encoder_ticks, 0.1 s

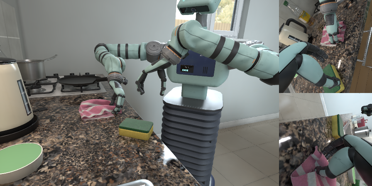R joints 52 85 -52 126 72 -48 14, 485 -251 14, 35 -18 -92, 54 84 4, 27, tips 11 18 104, 18 57 105, 3 57 105. L joints 87 27 -51 87 -126 86 149, 504 -84 118, 7 1 -100, -20 98 0, 52, tips 13 -7 105, 17 -71 105, 4 -72 105. Torso joints 223. Camera 1005 99 266, -87 -40 -28, -42 91 2
2644,3018,1457,3481,2867,1503,2210,27,11,18,104,18,57,105,3,57,105,3034,2357,1473,3043,618,3026,3741,52,13,-7,105,17,-71,105,4,-72,105,223

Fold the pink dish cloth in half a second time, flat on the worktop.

2645,3008,1458,3482,2852,1485,2242,38,14,9,104,18,62,105,3,62,105,3034,2357,1473,3042,618,3026,3741,52,13,-7,105,17,-72,105,4,-72,105,222
